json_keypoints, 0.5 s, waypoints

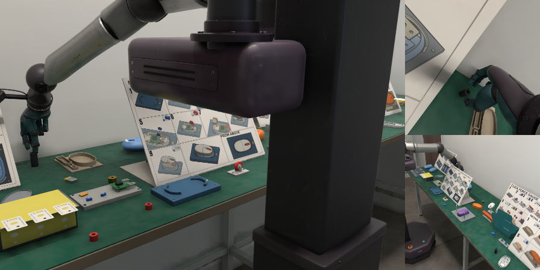R 758 141 860, 0 0 -100, 100 -5 0, 35, tips 15 22 124, 24 72 125, 6 72 125, -10 40 67, -22 39 59. Base. Camera -359 455 1187, 73 -63 -27, -65 -76 1
{"arm": {"points": [758.2, 140.5, 979.9, 730.6, 141.9, 860.0, 785.1, 139.2, 859.8], "thumb": [15.3, 22.0, 124.1], "index": [23.7, 71.7, 125.2], "middle": [6.5, 71.5, 124.9], "ring": [-9.8, 40.2, 66.5], "little": [-21.6, 39.1, 59.3]}, "base": [0.0, 0.0, 0.000]}

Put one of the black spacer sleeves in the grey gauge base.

{"arm": {"points": [756.8, 139.3, 957.0, 729.1, 140.4, 837.2, 783.5, 138.2, 836.9], "thumb": [15.4, 21.7, 124.2], "middle": [6.5, 70.8, 125.0], "ring": [-9.8, 40.2, 66.6], "little": [-21.2, 39.1, 59.9]}, "base": [0.0, -0.1, 0.000]}
